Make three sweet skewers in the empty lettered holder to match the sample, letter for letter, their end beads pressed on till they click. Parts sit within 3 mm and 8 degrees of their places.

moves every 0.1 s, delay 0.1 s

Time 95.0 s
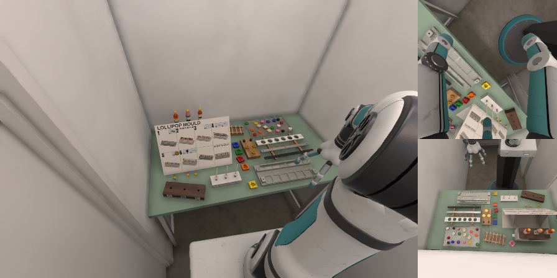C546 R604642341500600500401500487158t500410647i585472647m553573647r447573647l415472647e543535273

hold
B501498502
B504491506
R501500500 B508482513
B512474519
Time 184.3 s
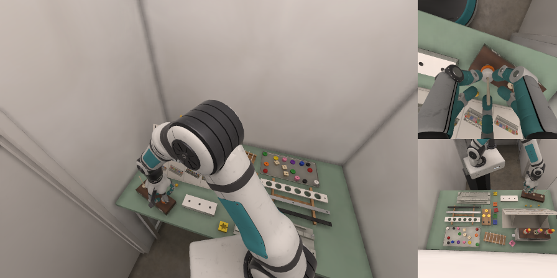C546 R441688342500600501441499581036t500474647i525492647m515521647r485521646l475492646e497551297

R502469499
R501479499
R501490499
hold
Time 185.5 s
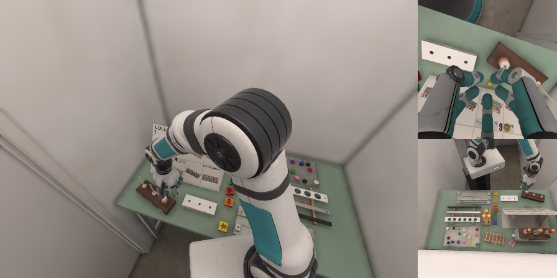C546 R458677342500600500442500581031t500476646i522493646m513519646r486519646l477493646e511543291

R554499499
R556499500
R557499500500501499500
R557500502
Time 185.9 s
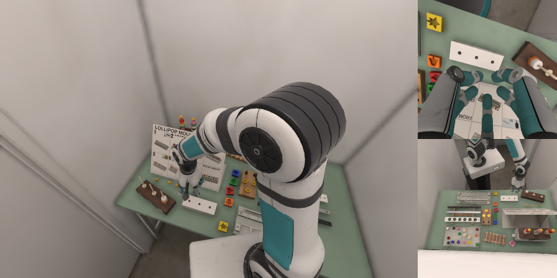C546 R481677342499600500443500582032t500475647i523493646m514520646r486519647l477492647e521538286

R555501505500501499500
R555502507
R555503509501501499500
R556504512
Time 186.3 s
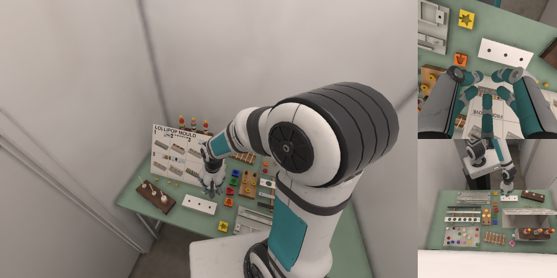C546 R504678345499600500444499583032t500475647i523493646m514520646r486519647l477492647e529537284

R555505515500501499500
R554505517
R553505519500501499500
R553506520
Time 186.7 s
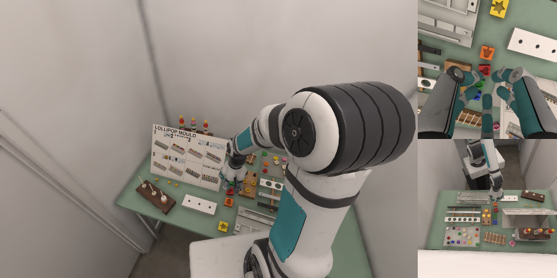C546 R527680351499600500445500584032t500475647i523493646m514520646r486519647l477492647e534538288

R552507520501501499500
R552508519
R553508518500501499500
R554508518500501499500
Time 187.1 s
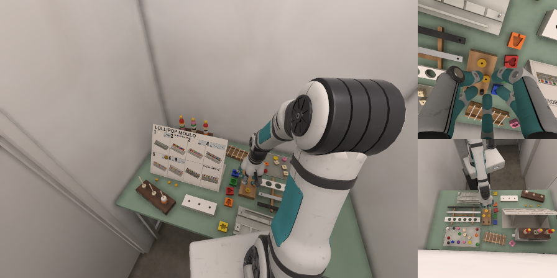C546 R549683359499600500446499584032t500475647i523493646m514520646r486519647l477492647e541541297

R554508518
R554507517501501499500
R554507515
R554507513500501499500
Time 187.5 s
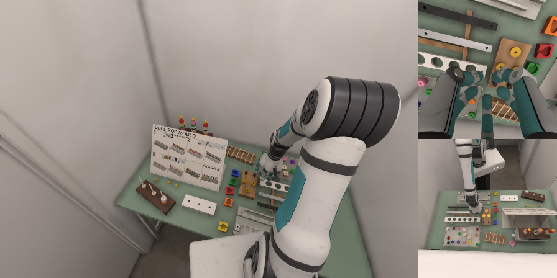C546 R571687366499600500448499585032t500475647i523493646m514520646r486519647l477492647e551545305

R554508512500501499500
R554508512
R553508512500501499500
R553507511
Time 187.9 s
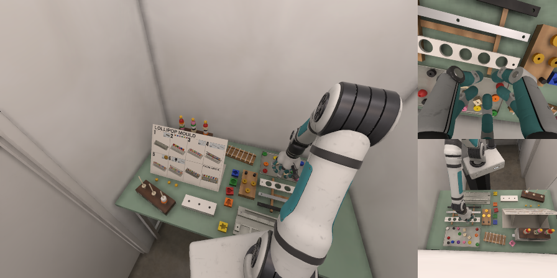C546 R594690371499600500449500586032t500475647i523493646m514520646r486519647l477492647e562552311

R551508511501501499500
R547509510501501499500
R542512509
R532519507500501499500
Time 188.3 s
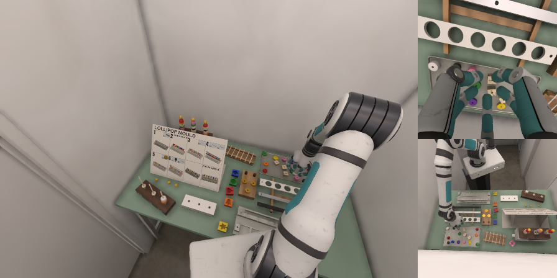C546 R615695376499600500450499586032t500475647i523493646m514520646r486519647l477492647e573561316

R522525506
R512527505
R506527503
R501524501
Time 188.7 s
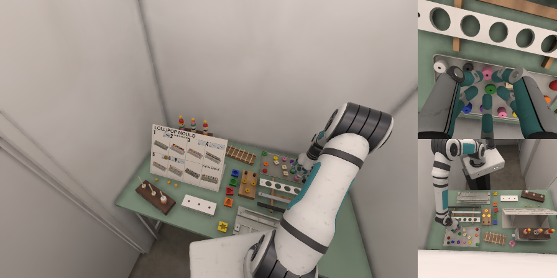C546 R622707378500600500450500587032t500475647i523493646m514520646r486519647l477492647e579571321

R499521500
R499516499
R499513499
R500508499
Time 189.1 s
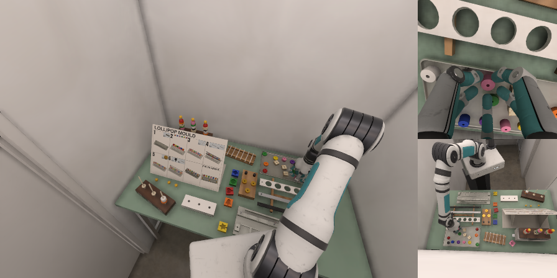C546 R622715378500600500450500587032t500475647i523493646m514520646r486519647l477492647e581576324

R499505499
R500502499
hold
hold
hold
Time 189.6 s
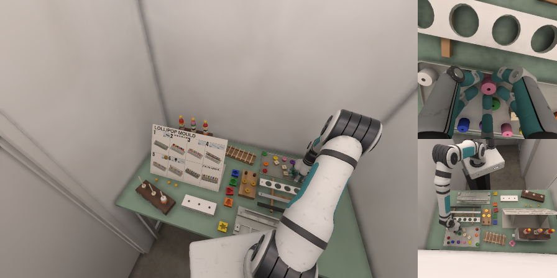C546 R622716379500600500450500587032t500476647i523493646m514520646r486519647l477492647e581577325

Rt500503500i497500500m498498500r502497500l503501500
Rt500505500i496501500m497496500r503496500l505502500
Rt500505500
Rt500505500i496501500m497496500r503496500l505502500
R499499499t500505500i496501500m497496500r503496500l505502500
Rt500500499i501500500m501500500r501500500l505502500
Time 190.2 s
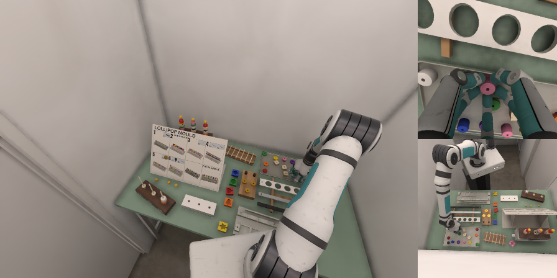C546 R622716379500600500450500587023t500481647i519494647m512517647r488516647l481494647e581577325

Rt500503498i497501498m498496497r503496497l504501497
Rt500507496i491503495m494491494r506491494l509503494
Rt500509496i488504494m492490494r507490494l510503494
Rr506491495
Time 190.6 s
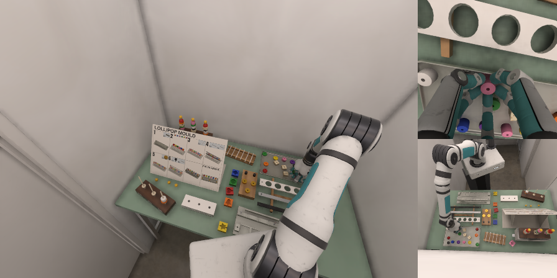C546 R622716378500600500450500587021t500481646i519494646m512516646r490515646l483495646e581577325

Ri490504495
hold
Rr507491494
hold
hold
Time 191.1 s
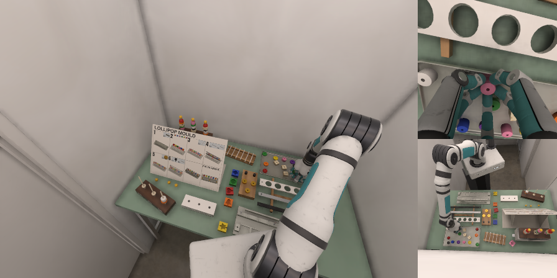C546 R622716378500600500450500587020t500482646i518494646m511516646r489515646l483495646e581577325

R498499499t500508496i489504494m493490494r507490494l511503494
Rm493489494
Rt500509496i488504494
hold
Rt500509495m493489493r508490493l512504493
R499498499i488505493m492488493r508489493
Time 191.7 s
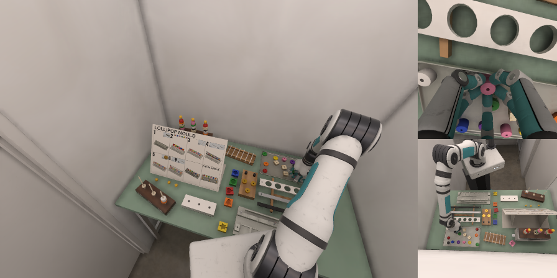C546 R621716378500600500450500587020t500482647i518494646m511516646r489514646l483495646e581577325

R499495499t500510495i487505493
R500492499m492488492r508489493
R500487499l513504493
R499482498i486505492m491487492r509488492
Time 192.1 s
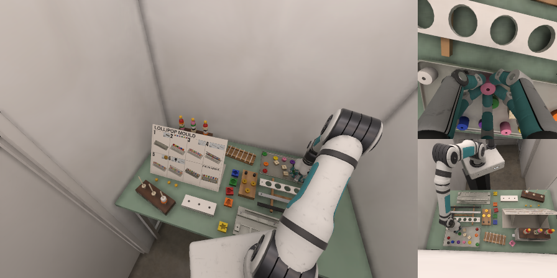C546 R621714378500600500450500587020t500482646i518494646m511515646r490514646l484495646e580575324

R497475496
R494471493
R485469491
R475469489500499500500
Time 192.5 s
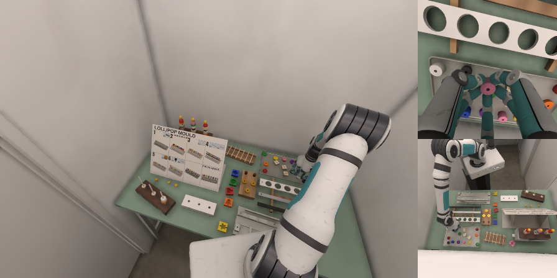C546 R620704377500600501450500587020t500482646i518494646m511515646r490514646l484495646e576566319

R463475489
R453481489
R449485489499499501500
R449486489
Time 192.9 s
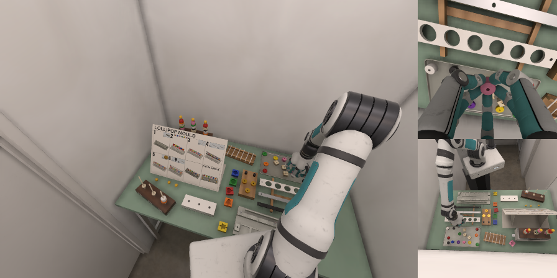C546 R603694373501600501449500586020t500482646i518494646m511515646r490514646l484495646e565555313

R449487489
R448487489
R447487489500499500500
R447488489
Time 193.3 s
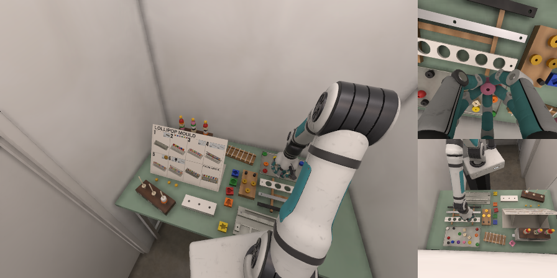C546 R581689368500600500449500586020t500482646i518494646m511515646r490514646l484495646e553547307

R449488488500499501500
R450487486
R450487486500499501500
R450488485
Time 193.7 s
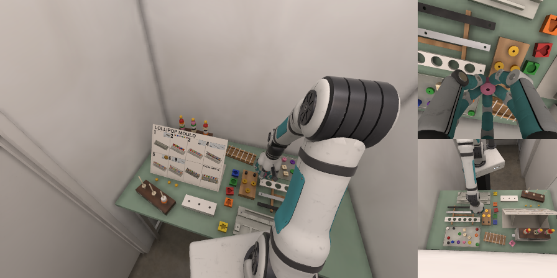C546 R559684364501600500448500585020t500482646i518494646m511515646r490514646l484495646e543542299

R450489484500499501500
R451489484
R451489483
R451489482500499501500
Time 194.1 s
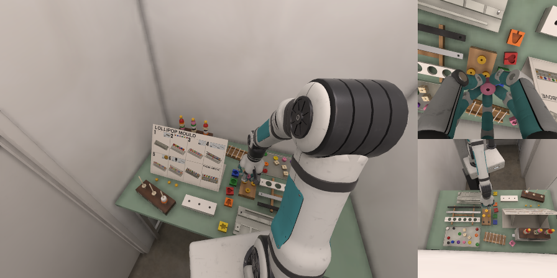C546 R537679357501600501447500585020t500482646i518494646m511515646r490514646l484495646e536538290

R450489481
R450489481499499501500
R449490484
R448491487t501510494i486506492m492486491
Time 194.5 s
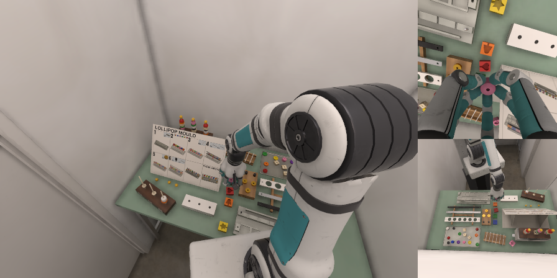C546 R515675350501600501446500584020t500482646i518494646m511515646r490514646l484495646e531536283

R448492490500499501500
R447493494
R446495498
R446496501499499502500
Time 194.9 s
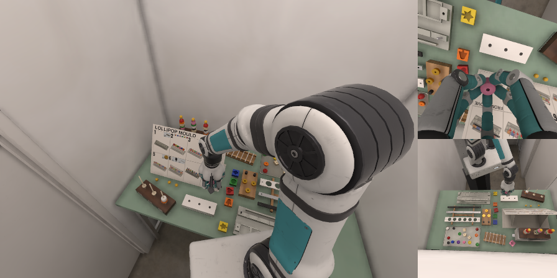C546 R493672346501600501445500583020t500482646i518494646m511515646r490514646l484495646e526537283

R447497505
R447498509500499501500
R447499511
R448499512500499501500
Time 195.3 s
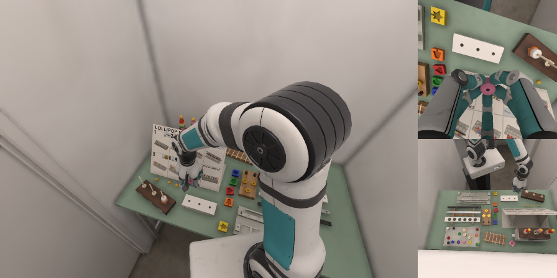C546 R469671349501600500444500583020t500482646i518494646m511515646r490514646l484495646e515541290

R448499512
R448499511500499501500
R448499511
R449499512
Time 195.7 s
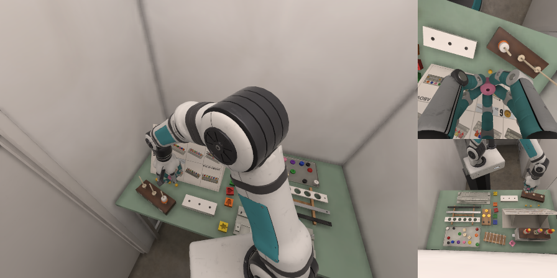C546 R447671354501600500443501582020t500482646i518494646m511515646r490514646l484495646e503548297

R450499512500499501500
R451499511
R455498510
R461498508
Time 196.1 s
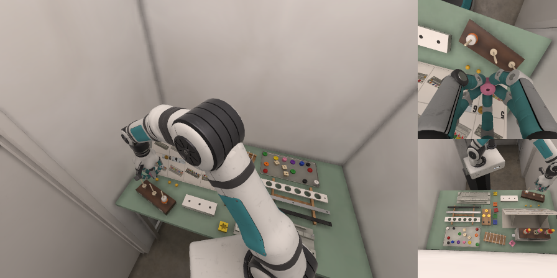C546 R425671359501600500442501582020t500482646i518494646m511515646r490514646l484495646e491558303

R469499506501499501500
R476499504
R484498503
R490498502
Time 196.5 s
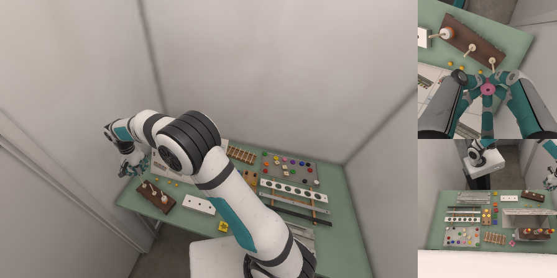C546 R412671362500600500442500581020t500482646i518494646m511515646r490514646l484495646e485564305

hold
hold
R501498499
hold
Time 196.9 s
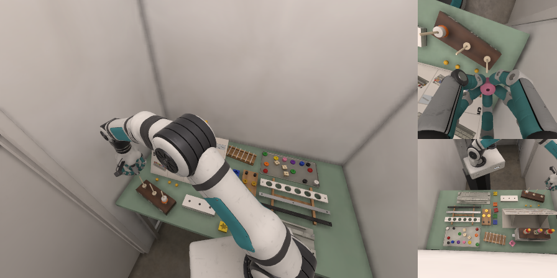C546 R410671363500600500441500581020t500482646i518494646m511515646r490514646l484495646e484565306

Rt501510495i486507492m491487491
hold
R502499499
R503499499
hold
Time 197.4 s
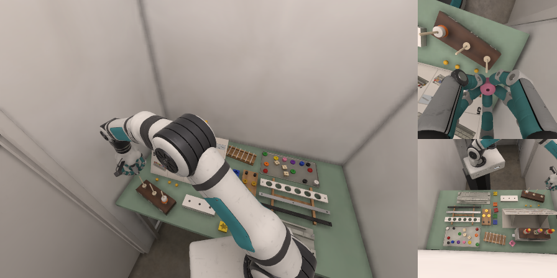C546 R410671363500600500441500581020t500482646i518494646m511515646r490514646l484494646e484565306

hold
hold
R501501499
R502504499
R502508499
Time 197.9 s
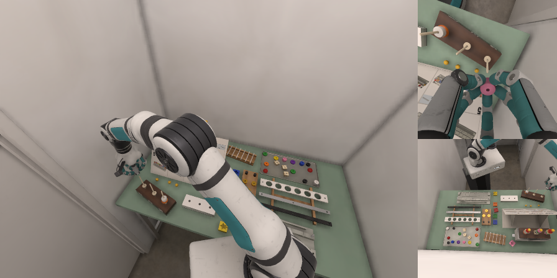C546 R410671363500600500441500581020t500482646i518494646m511515646r490514646l484494646e484565306

R502511498
R501513498
R501513499
R501511499t501509496i486506492
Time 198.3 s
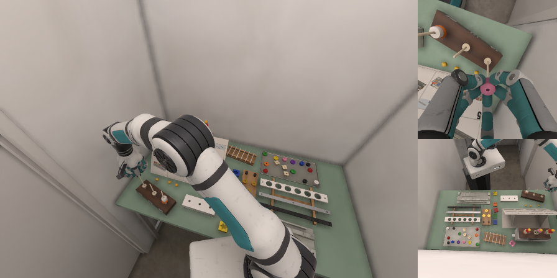C546 R410677363500600500441500581020t500482646i518494646m511515646r490514646l484494646e483567307

R502508499
R502506499
R501505500
R501503499
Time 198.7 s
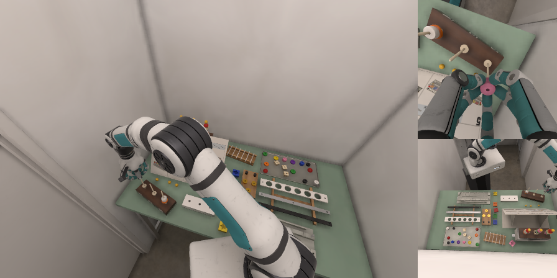C546 R411680363500600500441500581020t500482646i518494646m511515646r489514646l484494646e482569307

R501502499
hold
hold
hold
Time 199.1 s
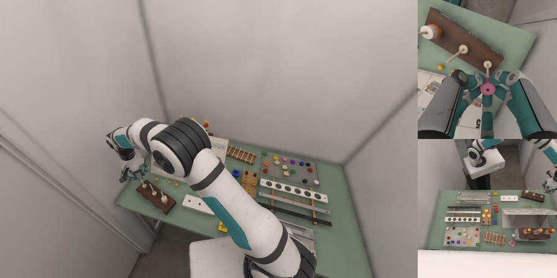C546 R411682363500600500441500581020t500482646i518494646m511515646r489514646l484494646e482569308

R501501499
R501505499
R501510499
R501515499t501510495r510489492l512505493
R501520499
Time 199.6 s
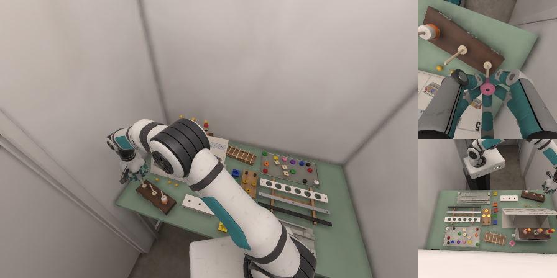C546 R410685363500600500441500581020t500482646i518494646m511515646r490514646l484494646e480571309

R502523499
R501523500
R502521499
R501517499
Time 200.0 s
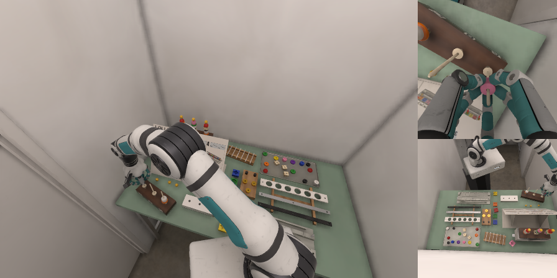C546 R410695363500600500441500581020t500482646i518494646m511515646r490514646l484495646e478576311

R501515499
R501512499
R501509499
R501505499
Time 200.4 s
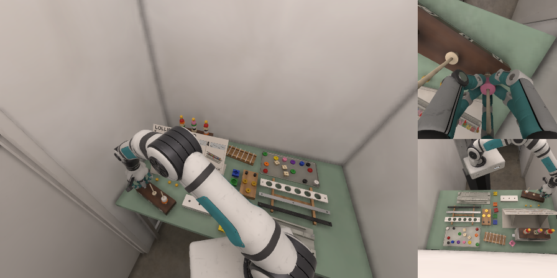C546 R411702363500600500441500581020t500482646i518494646m511515646r490514646l484495646e476579312

R501502499
R502501499
hold
hold
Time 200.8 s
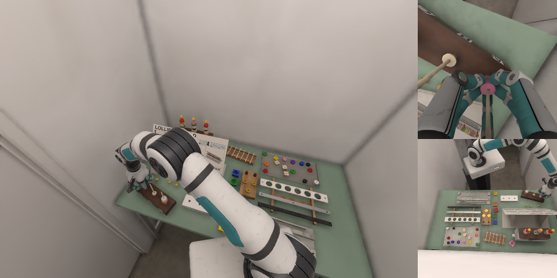C546 R411703363500600500441500581020t500482646i518494646m511515646r490514646l484495646e476580312

hold
Rt501505498i492503496m495493496r505494497l506502497
Rt500501500i499500500m500499500r500499500l501500500
Rt500499500i501500500m500501500r500501500l499500500
hold
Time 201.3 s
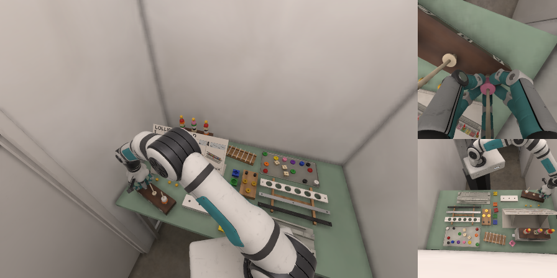C546 R411703363500600500441500581023t500481647i519494646m512517647r489516647l482494647e476580312

Rt500499499i501500499m500500499r500501499l499500499
Rt500499499m501500499r499501499
Rt500494500i505499500m503504500r497504500l495498500
Rt500492500i508498500m505507500r495506500l492497500
Rm504506500
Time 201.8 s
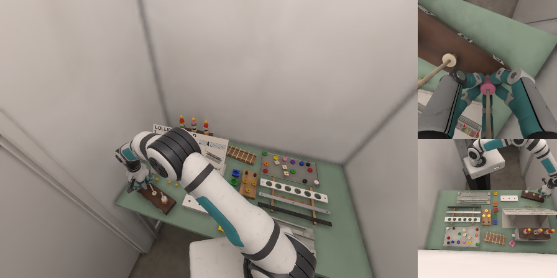C546 R411703363500600500441500581028t500478646i522493646m513519646r487518646l480494646e476580312

Ri503499500m502503500
Ri500500501
hold
R501497500
R501494500
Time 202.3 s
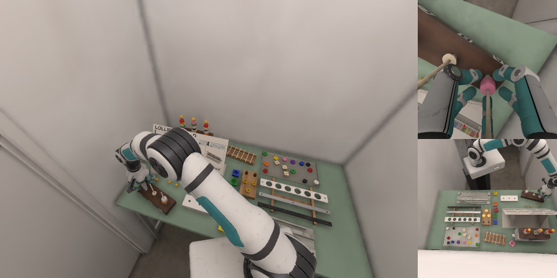C546 R411703363500600500441500581039t500472646i526492647m516523646r484522646l474491646e476580312

R501488499
R501481499
R501473499
R501467499
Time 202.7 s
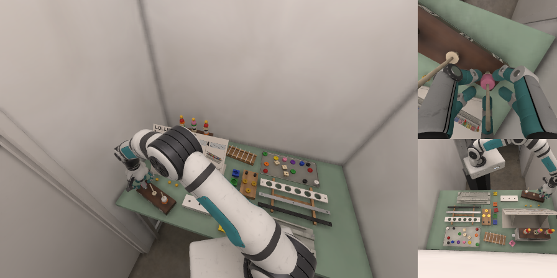C546 R411698363500600501441499581039t500472646i526492647m516523646r484522646l474491646e478576310

R501462499
R501460499
R501465499
R501474499
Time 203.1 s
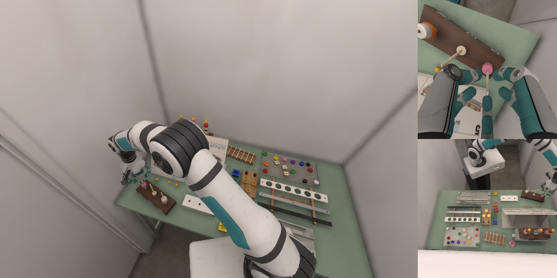C546 R410682363500600501441499581039t500472646i526492647m516523646r484522646l474491646e482569307

R501485499
hold
hold
hold
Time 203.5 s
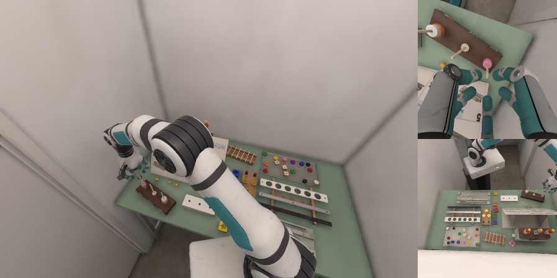C546 R410677363500600501441500581039t500472646i526492647m516523646r484522646l474491646e483567307

R506498498
R512498496
R520498495
R527499493500499500500
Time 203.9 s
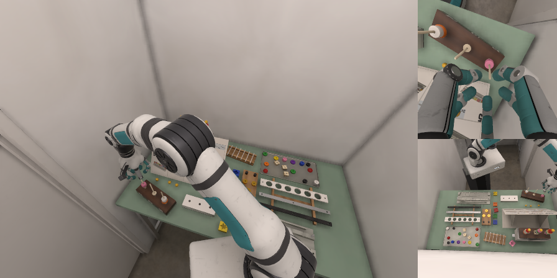C546 R413677362500600501441500581039t500472646i526492647m516523646r484522646l474491646e485564306

R537499491
R545499490500499500500
R550498488500498500500
R553498488
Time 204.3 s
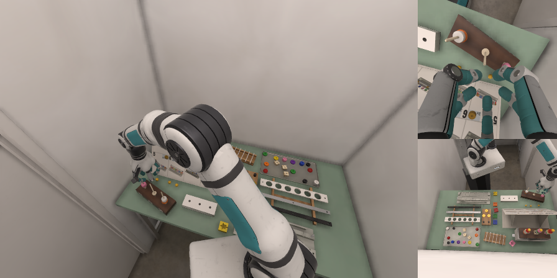C546 R430677358500600501440499580039t500472646i526492647m516523646r484522646l474491646e495555302

R555498487500499499500
R555499487500499499500
R554499487500498500500
R555499487
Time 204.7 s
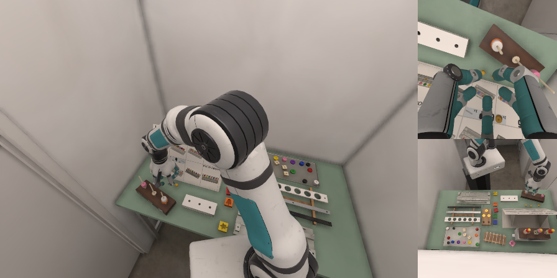C546 R452677353500600501438499579039t500472646i526492647m516523646r484522646l474491646e508546296

R555499487500499499500
R555498487500498499500
R555499488
R556500491
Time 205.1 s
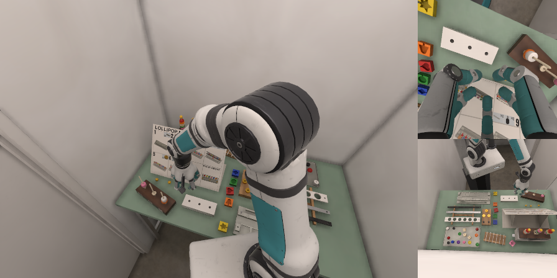C546 R475676348499600501436499577039t500472646i526492647m516523646r484522646l474491646e519540289

R556501494499499499500
R556502498500498499500
R555503502500498499500
R555503506500498499500
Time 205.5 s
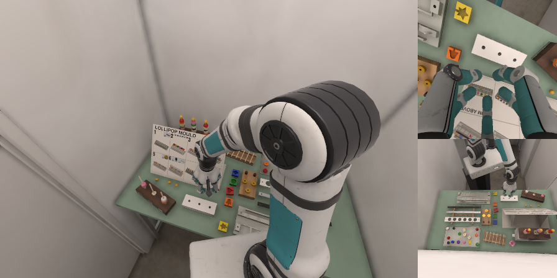C546 R499678346499600501435499576039t500472646i526492647m516523646r484522646l474491646e528537285

R554504510
R554505513500499499500
R554505517500498499500
R554506519
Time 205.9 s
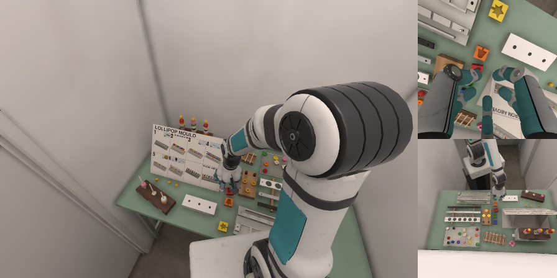C546 R522680350499600500433499574039t500472646i526492647m516523646r484522646l474491646e534538288

R553506521501499499500
R552507521500498499500
R552507522
R553508522501499499500
